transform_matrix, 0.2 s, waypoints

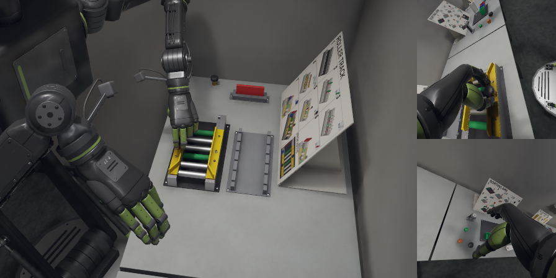R 487 -229 373, 0 0 -100, 100 0 0, 96, tips 15 -12 123, 21 106 124, 4 106 125, -13 107 122, -28 104 102. L 301 213 81, -1 -1 -100, -64 77 0, 33, tips 15 -23 124, 23 -71 125, 6 -71 125, -10 -40 66, -22 -39 60. Base. Camera 807 -580 991, -33 64 -70, 88 47 1
right matrix: 0.000 1.000 -0.002 0.487 1.000 0.000 0.000 -0.229 0.000 -0.002 -1.000 0.373; gripper: 0.096; thumb: 0.015 -0.012 0.123; index: 0.021 0.106 0.124; middle: 0.004 0.106 0.125; ring: -0.013 0.107 0.122; little: -0.028 0.104 0.102
left matrix: -0.767 -0.641 -0.008 0.301 -0.641 0.767 -0.011 0.213 0.013 -0.003 -1.000 0.081; gripper: 0.033; thumb: 0.015 -0.023 0.124; index: 0.023 -0.071 0.125; middle: 0.006 -0.071 0.125; ring: -0.010 -0.040 0.066; little: -0.022 -0.039 0.060
base: 0.000 0.000 0.000

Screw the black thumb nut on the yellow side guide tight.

right matrix: 0.000 1.000 -0.001 0.487 1.000 0.000 0.000 -0.229 0.000 -0.001 -1.000 0.373
left gripper: 0.025; thumb: 0.015 -0.027 0.124; index: 0.023 -0.068 0.125; middle: 0.006 -0.066 0.125; little: -0.021 -0.039 0.059
